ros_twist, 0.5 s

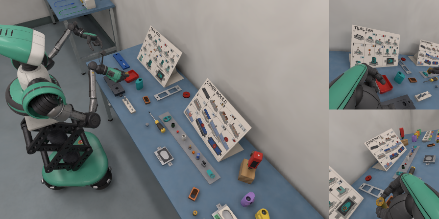R 534 -65 227, 76 22 -61, 28 -96 -1, 8, tips 15 30 124, 15 61 125, 7 45 62, -10 43 56, -22 42 51. L 460 265 253, -6 -81 -58, -100 7 0, 30, tips 15 -16 125, 16 -78 125, 6 -44 74, -10 -40 66, -22 -39 60. Base. Camera 167 -1154 1237, 33 54 -77, 86 -51 1

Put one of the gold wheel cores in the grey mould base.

right_twist: {linear: {x: -0.001, y: 0.001, z: 0.001}, angular: {x: 0.00, y: 0.00, z: 0.00}}
right_gripper: {position: 0.000}
right_thumb: {thumb_x: 0.000, thumb_y: 0.000, thumb_z: 0.000}
right_index: {index_x: 0.000, index_y: 0.000, index_z: 0.000}
right_middle: {middle_x: 0.000, middle_y: 0.000, middle_z: 0.000}
right_ring: {ring_x: 0.000, ring_y: 0.000, ring_z: 0.000}
right_little: {little_x: 0.000, little_y: 0.000, little_z: 0.000}
left_twist: {linear: {x: 0.000, y: 0.000, z: 0.000}, angular: {x: 0.00, y: 0.00, z: 0.00}}
left_gripper: {position: 0.030}
left_thumb: {thumb_x: 0.000, thumb_y: 0.000, thumb_z: 0.000}
left_index: {index_x: 0.000, index_y: 0.000, index_z: 0.000}
left_middle: {middle_x: 0.000, middle_y: 0.000, middle_z: 0.000}
left_ring: {ring_x: 0.000, ring_y: 0.000, ring_z: 0.000}
left_little: {little_x: 0.000, little_y: 0.000, little_z: 0.000}
cmd_vel: {linear: {x: -0.085, y: 0.169}, angular: {z: 0.009}}
